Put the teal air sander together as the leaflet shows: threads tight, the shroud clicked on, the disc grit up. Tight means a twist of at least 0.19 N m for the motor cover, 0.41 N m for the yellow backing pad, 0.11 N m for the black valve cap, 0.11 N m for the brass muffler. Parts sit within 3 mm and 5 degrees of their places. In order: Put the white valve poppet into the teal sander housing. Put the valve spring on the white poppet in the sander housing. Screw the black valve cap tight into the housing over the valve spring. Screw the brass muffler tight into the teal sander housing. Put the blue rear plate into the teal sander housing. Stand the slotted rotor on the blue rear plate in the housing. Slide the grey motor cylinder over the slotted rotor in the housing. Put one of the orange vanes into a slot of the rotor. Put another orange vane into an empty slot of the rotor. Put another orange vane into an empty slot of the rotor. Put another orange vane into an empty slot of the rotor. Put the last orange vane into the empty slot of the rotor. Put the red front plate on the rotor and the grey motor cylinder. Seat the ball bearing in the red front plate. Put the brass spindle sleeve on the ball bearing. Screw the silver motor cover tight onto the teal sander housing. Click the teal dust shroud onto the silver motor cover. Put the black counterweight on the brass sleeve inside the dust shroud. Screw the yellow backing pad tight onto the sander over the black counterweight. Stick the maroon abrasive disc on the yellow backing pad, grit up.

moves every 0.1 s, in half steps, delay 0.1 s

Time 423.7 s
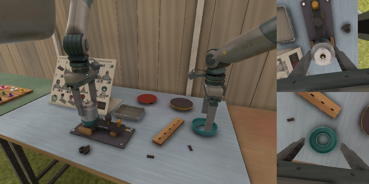C525 R571595378500600500530500595120e589480309 L445581384500600500462500408072e436450437

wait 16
L499500497500504500500
L499500497500514500500
L499500497500528500500
L499500497500536500500
L499500497500542500500
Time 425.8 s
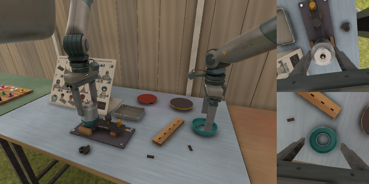C525 R571595378500600500530500595120e589480309 L445582384500600500455500411072e436450437

L499500497500544500500
L499500497500544500500
L499500497500544500500
L499500497500544500500
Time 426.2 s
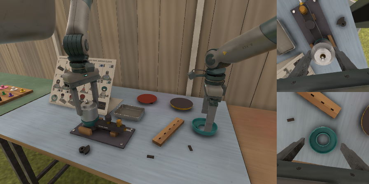C525 R571595378500600500530500595120e589480309 L445582384500600500436500423072e436450437

L499500497500542500500
L499500497500532500500
hold
hold
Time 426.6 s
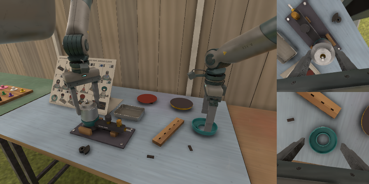C525 R571595378500600500530500595120e589480309 L445582384500600500422500438072e436450437

hold
hold
L498498499500500500518
hold
hold
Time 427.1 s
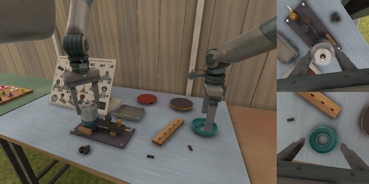C525 R571595378500600500530500595120e589480309 L445582384500600500421500439074e436450437

hold
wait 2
L496500499
hold
hold
